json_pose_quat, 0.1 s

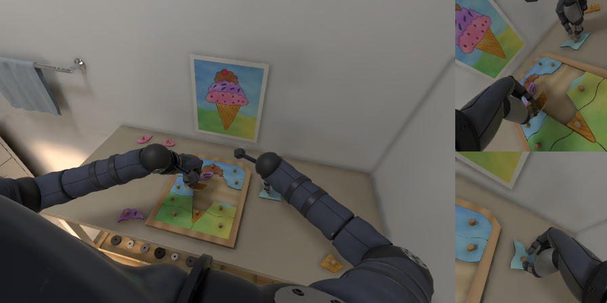R 572 -215 48, -1 0 -100, 94 -35 0, 11, tips 15 28 125, 15 66 126, 7 44 74, -10 40 66, -22 40 59. L 500 34 69, 3 -1 -100, -95 31 -3, 1, tips 16 -34 124, 17 -56 126, 6 -45 63, -10 -43 56, -22 -42 51. Base. Camera 62 -170 656, 71 16 -68, 25 -97 4
{"right": {"position": [0.572, -0.215, 0.048], "rotation": [0.000, 0.820, 0.572, -0.004], "gripper": 0.011, "thumb": [0.015, 0.028, 0.125], "index": [0.015, 0.066, 0.126], "middle": [0.007, 0.044, 0.074], "ring": [-0.010, 0.040, 0.066], "little": [-0.022, 0.040, 0.059]}, "left": {"position": [0.500, 0.034, 0.069], "rotation": [0.009, -0.586, 0.811, -0.011], "gripper": 0.001, "thumb": [0.016, -0.034, 0.124], "index": [0.017, -0.056, 0.126], "middle": [0.006, -0.045, 0.063], "ring": [-0.010, -0.043, 0.056], "little": [-0.022, -0.042, 0.051]}, "base": [0.000, 0.000, 0.000]}

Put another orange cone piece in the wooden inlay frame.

{"right": {"index": [0.015, 0.065, 0.126], "little": [-0.021, 0.040, 0.058]}, "left": {"position": [0.466, 0.015, 0.064], "rotation": [0.009, -0.600, 0.800, -0.010], "gripper": 0.000, "thumb": [0.018, -0.043, 0.121], "index": [0.018, -0.046, 0.123], "middle": [0.006, -0.044, 0.063], "ring": [-0.011, -0.043, 0.056], "little": [-0.022, -0.041, 0.051]}}
